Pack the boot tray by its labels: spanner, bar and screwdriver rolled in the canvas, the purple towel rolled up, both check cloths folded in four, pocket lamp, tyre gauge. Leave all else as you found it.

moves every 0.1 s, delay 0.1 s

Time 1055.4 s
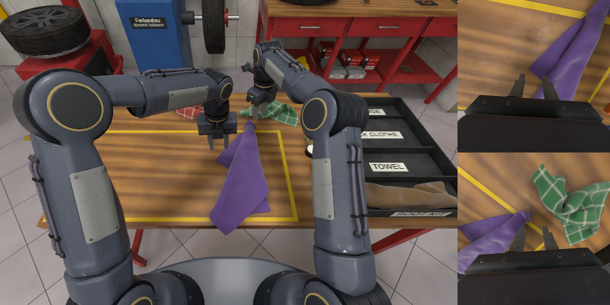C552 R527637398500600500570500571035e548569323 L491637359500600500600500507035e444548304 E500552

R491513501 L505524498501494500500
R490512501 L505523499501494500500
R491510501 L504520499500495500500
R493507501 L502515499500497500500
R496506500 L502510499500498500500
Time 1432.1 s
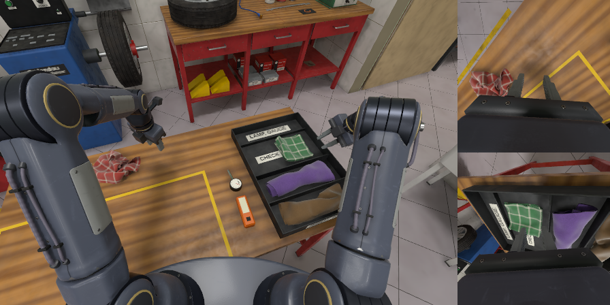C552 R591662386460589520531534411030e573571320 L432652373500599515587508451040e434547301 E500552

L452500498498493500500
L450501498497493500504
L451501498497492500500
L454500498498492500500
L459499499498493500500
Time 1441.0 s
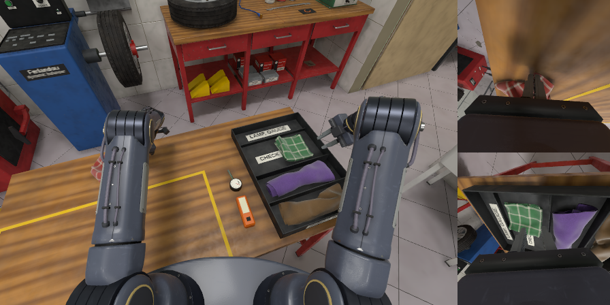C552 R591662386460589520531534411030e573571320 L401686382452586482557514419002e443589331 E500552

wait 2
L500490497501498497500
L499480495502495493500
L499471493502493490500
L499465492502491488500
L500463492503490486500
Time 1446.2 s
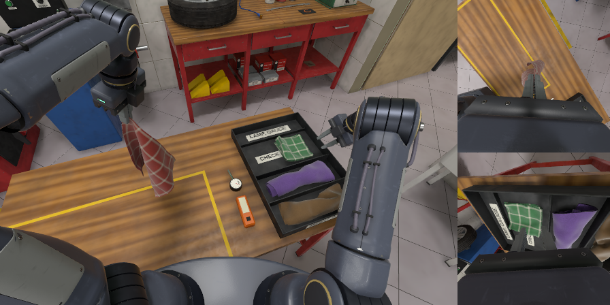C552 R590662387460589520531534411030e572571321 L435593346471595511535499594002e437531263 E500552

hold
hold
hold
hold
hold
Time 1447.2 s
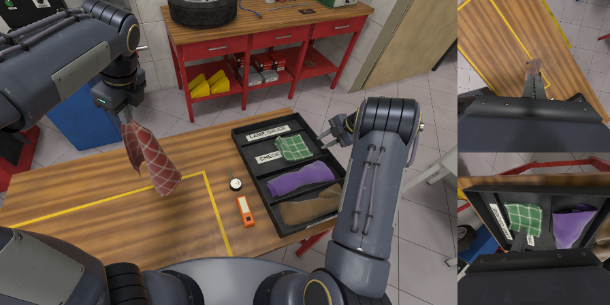C552 R590662387460589520531534411030e572571321 L435593346471595511535499594002e437531263 E500552

hold
hold
hold
hold
hold
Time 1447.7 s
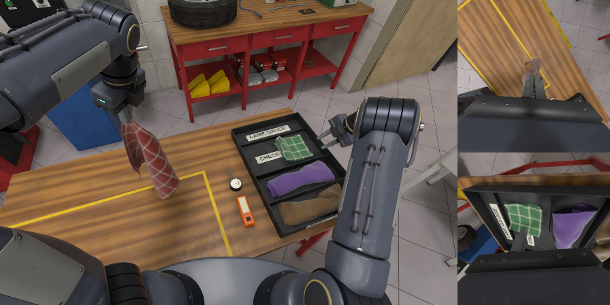C552 R590662387460589520531534411030e572571321 L435593346471595511535499594002e437531263 E500552

hold
hold
hold
hold
hold
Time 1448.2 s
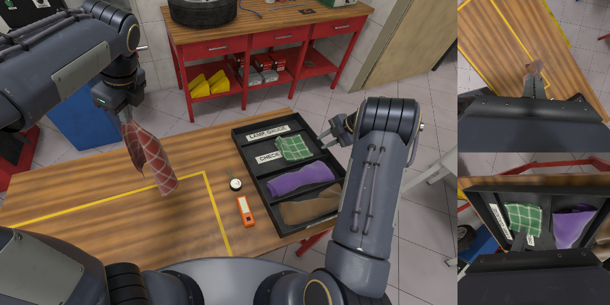C552 R590662387460589520531534411030e572571321 L435593346471595511535499594002e437531263 E500552

hold
hold
hold
hold
hold
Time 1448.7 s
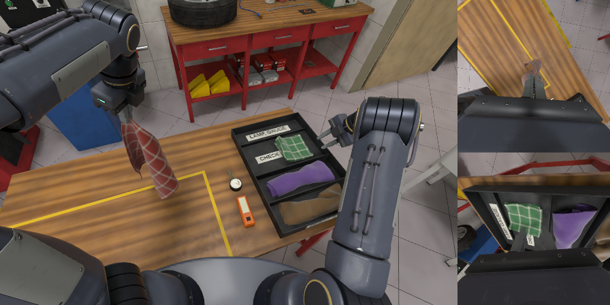C552 R590662387460589520531534411030e572571321 L435593346471595511535499594002e437531263 E500552

hold
hold
hold
hold
hold
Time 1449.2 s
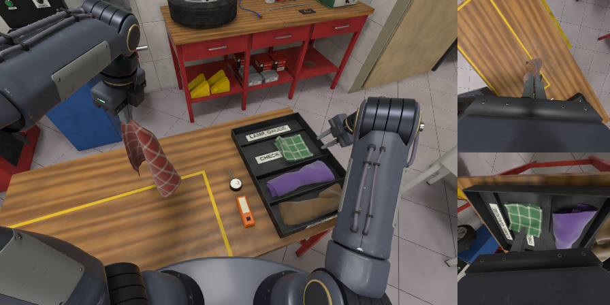C552 R590662387460589520531534411030e572571321 L435593346471595511535499594002e437531263 E500552

hold
hold
hold
hold
hold
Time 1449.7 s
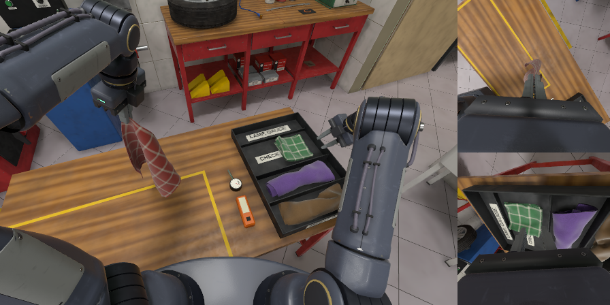C552 R590662387460589520531534411030e572571321 L435593346471595511535499594002e437531263 E500552

hold
hold
hold
hold
hold
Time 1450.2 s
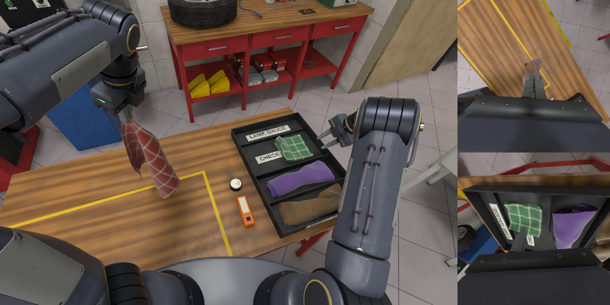C552 R590662387460589520531534411030e572571321 L435593346471595511535499594002e437531263 E500552

hold
hold
hold
hold
hold
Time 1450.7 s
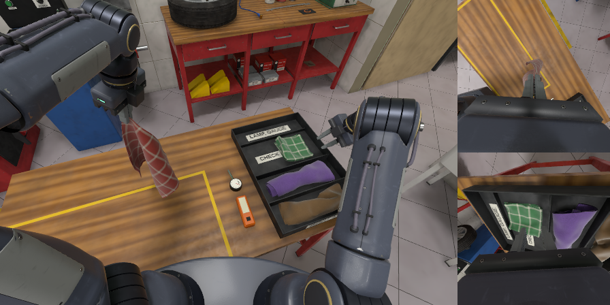C552 R590662387460589520531534411030e572571321 L435593346471595511535499594002e437531263 E500552

hold
hold
hold
hold
hold
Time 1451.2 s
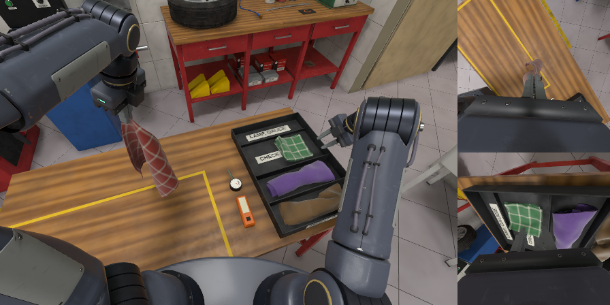C552 R590662387460589520531534411030e572571321 L435593346471595511535499594002e437531263 E500552

hold
hold
hold
hold
hold
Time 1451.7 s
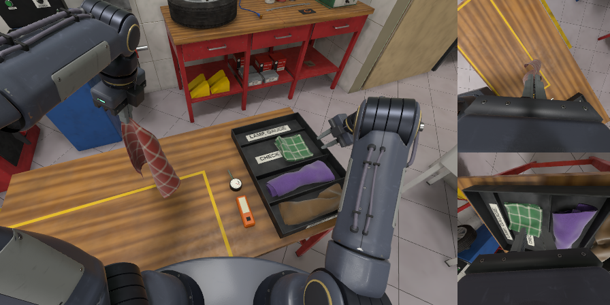C552 R590662387460589520531534411030e572571321 L435593346471595511535499594002e437531263 E500552

hold
hold
hold
hold
hold
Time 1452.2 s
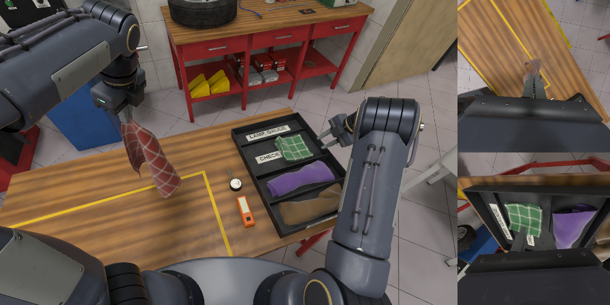C552 R590662387460589520531534411030e572571321 L435593346471595511535499594002e437531263 E500552

hold
hold
hold
hold
hold
hold
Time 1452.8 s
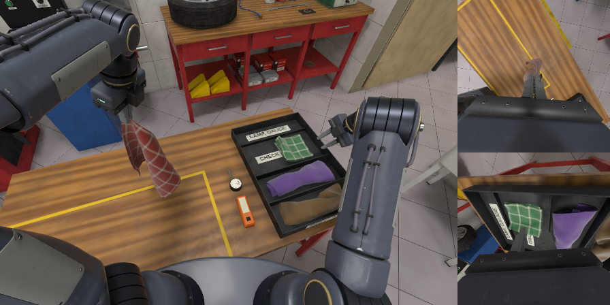C552 R590662387460589520531534411030e572571321 L435593346471595511535499594002e437531263 E500552

hold
hold
hold
hold
hold
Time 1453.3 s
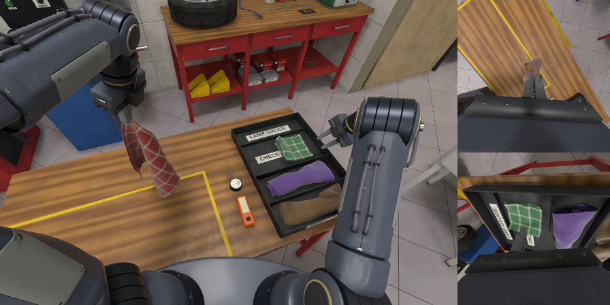C552 R590662387460589520531534411030e572571321 L435593346471595511535499594002e437531263 E500552

hold
hold
hold
hold
hold
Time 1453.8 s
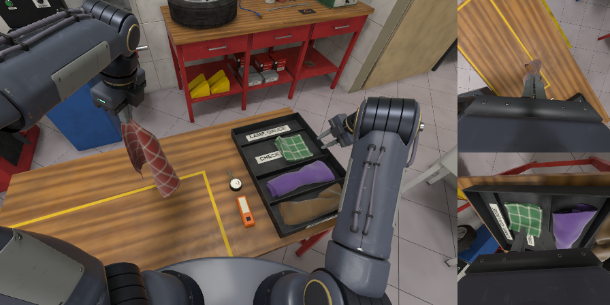C552 R590662387460589520531534411030e572571321 L435593346471595511535499594002e437531263 E500552

hold
hold
hold
hold
hold
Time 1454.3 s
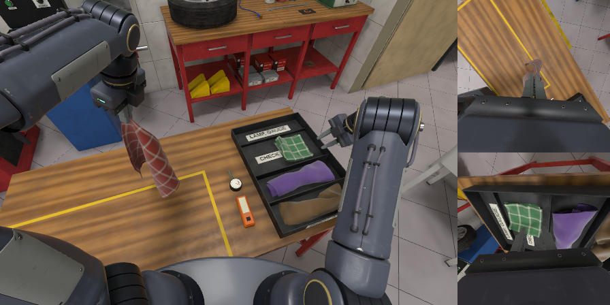C552 R590662387460589520531534411030e572571321 L435593346471595511535499594002e437531263 E500552

hold
hold
hold
hold
hold
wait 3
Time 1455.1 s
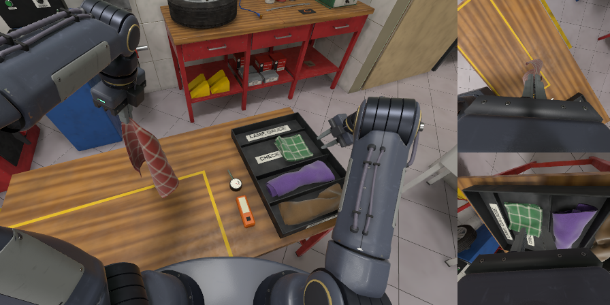C552 R590662387460589520531534411030e572571321 L435593346471595511535499594002e437531263 E500552

hold
hold
hold
hold
R498498498
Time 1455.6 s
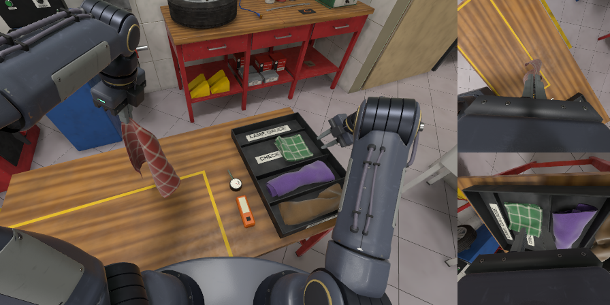C552 R590662387460589520531534411030e572571321 L435593346471595511535499594002e437531263 E500552

R489495496499500503500 L499500499500502500500
R478492494497500506504 L498500498500506500500
R467487491495500510500 L497500498500509500500
R459484489494500513503e491493498 L496499498500511500500
R457483489494500514500 L496499499501512500500
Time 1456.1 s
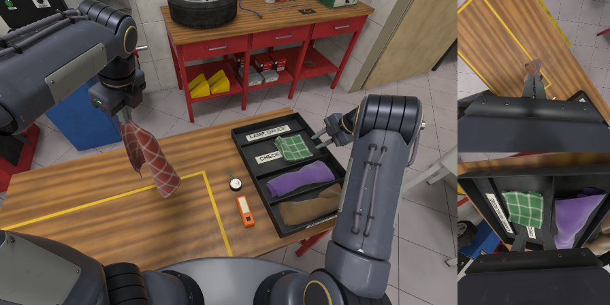C552 R582659384452586517528533410030e571568319 L435593346472595513542500591002e435531261 E500552

R457483488494500514500 L497499499501513500500
R456484488494499513500 L497499498500513500500
R456487488494498512500 L497499497500512500500
R456491487493497510500 L497499498500512500500
R457495486493496508500 L497500498500513500500
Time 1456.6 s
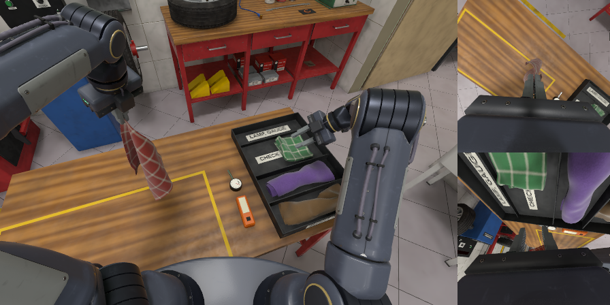C552 R558651378432573507521528407033e567564317 L433593346476595520562499578002e429532258 E500552

R457499486494495507500e485501504 L497500498500513500500
R456500486494494507500 L497500498500512500500
R456500487494494507504 L497499498500512500500
R456500488494495507500 L497499498500513500500
R457500487493495507500 L497499498500512500500
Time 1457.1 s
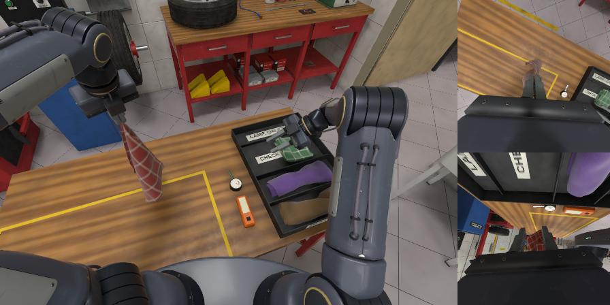C552 R536650372423564493526521406033e560564319 L432593345481595524578499563002e425533254 E500552

R457499486494494507497 L497499498500512500500
R458500486494495507500e484507506 L497499498500513500500
R457499486494495507500 L497499498500513500500
R458499486494495507500 L498500497500512500500
R458498486494495507500 L498500497500512500500
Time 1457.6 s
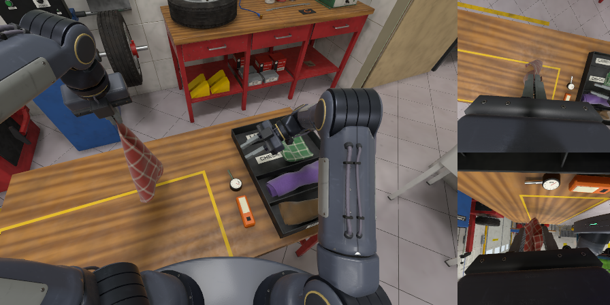C552 R512651365417552478533513407034e552567322 L430593345487595528591500542002e421534252 E500552

R458498486494495507500 L498499498501512500500
R456498485494494507500 L497499498501512500500
R457498486494495507500e480514506 L497499497500512500500
R459498487494495506504e480515506 L498499497500512500500
R459499487494495506500e482516507 L498499497500513500500
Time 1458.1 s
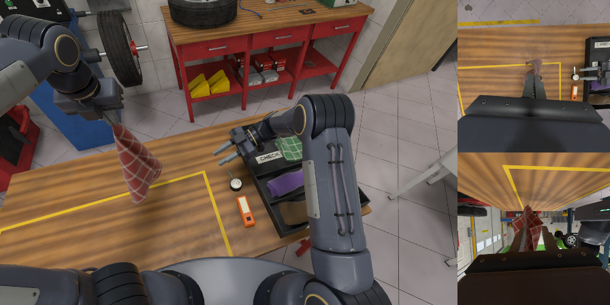C552 R486650357414535462543506410034e543572325 L428593344495595531598499518002e418536249 E500552

R459499487494495507500e482518507 L498499497500513500500
R459499487494495507500e481520506 L498499497500512500500
R459498487494495507497e480520505 L499499498500512500500
R464498488494496506500e482519504 L499499498500511500500
R468499490495497505500e484519503 L499499497500509501500
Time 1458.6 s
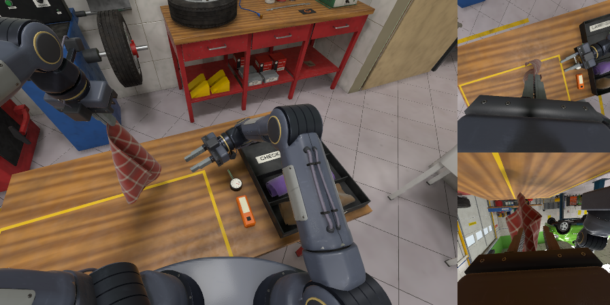C552 R465649350415521451551502414038e533582328 L427593343502595531600499496002e416536247 E500552

R476500492497497504500e487516502 L500499497500507500500
R485499494498498503500 L500499498500505500500
R493499496
hold
R501499499
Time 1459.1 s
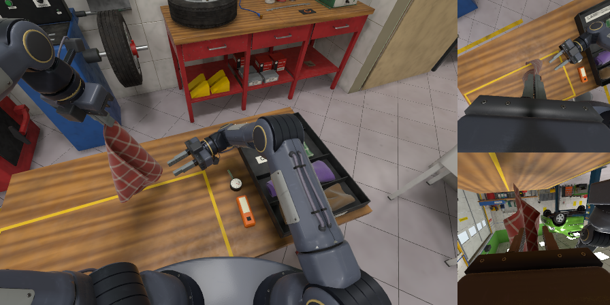C552 R451649346417511445555500417036e527589329 L426593343506595531598499483002e416537247 E500552

hold
hold
hold
R502499499 L502498499
R503499499 L503498499
